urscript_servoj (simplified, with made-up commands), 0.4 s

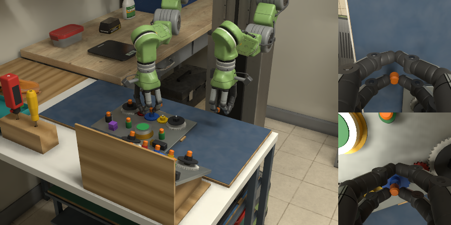R joints -26 11 40 54 132 132 -97, 520 17 62, 0 0 -100, -26 -96 0, 0, tips 18 -4 146, 18 7 146, -18 12 146, -18 -12 146. L joints 8 -29 58 87 114 156 -68, 402 243 89, 0 0 -100, 99 12 0, 0, tips 19 6 145, 18 -6 145, -18 -12 147, -18 12 146. Torso joints 792. Base. Camera 1470 883 793, -67 -54 -50, -63 78 -1
right: servoj([-0.4548, 0.1870, 0.6896, 0.9465, 2.2981, 2.2997, -1.6905])
right: rq_move(255)
right: set_thumb([0.018, -0.004, 0.146])
right: set_index([0.018, 0.007, 0.146])
right: set_middle([-0.018, 0.012, 0.146])
right: set_ring([-0.018, -0.012, 0.146])
left: servoj([0.1418, -0.5026, 1.0081, 1.5146, 1.9822, 2.7141, -1.1855])
left: rq_move(255)
left: set_thumb([0.019, 0.006, 0.145])
left: set_index([0.018, -0.006, 0.145])
left: set_middle([-0.018, -0.012, 0.147])
left: set_ring([-0.018, 0.012, 0.146])
set_torso([0.792])
set_base([0.000, 0.000, 0.0000])

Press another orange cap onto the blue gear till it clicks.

right: servoj([-0.4522, 0.1782, 0.6938, 0.9521, 2.2966, 2.3017, -1.6948])
right: set_thumb([0.018, 0.006, 0.141])
right: set_index([0.018, -0.007, 0.139])
right: set_middle([-0.018, -0.003, 0.140])
right: set_ring([-0.018, 0.003, 0.140])
left: set_thumb([0.019, -0.003, 0.141])
left: set_index([0.018, 0.005, 0.140])
left: set_middle([-0.018, 0.004, 0.140])
left: set_ring([-0.018, -0.004, 0.140])
set_base([0.000, 0.000, 0.0002])
